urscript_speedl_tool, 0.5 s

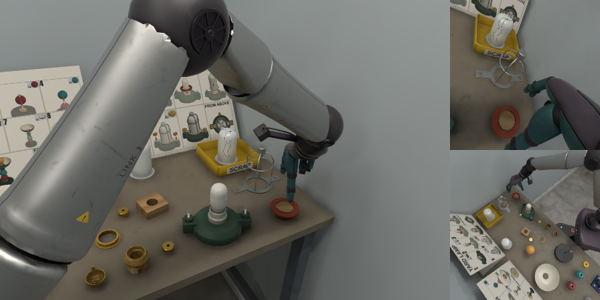R 179 460 651, 0 100 0, 8 0 100, 96, tips 15 -9 124, 23 102 125, 7 102 125, -10 40 66, -21 39 60. Camera 558, 3 50 86, 100 -6 0

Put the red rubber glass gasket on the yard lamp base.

speedl(in_tool([-0.002, 0.001, 0.062, 0.01, 0.00, 0.00]), a=5)
rq_move(0)
set_thumb([0.000, 0.000, 0.000])
set_index([0.000, 0.000, 0.000])
set_middle([0.000, 0.000, 0.000])
set_ring([0.000, 0.000, 0.000])
set_little([0.000, 0.000, 0.000])
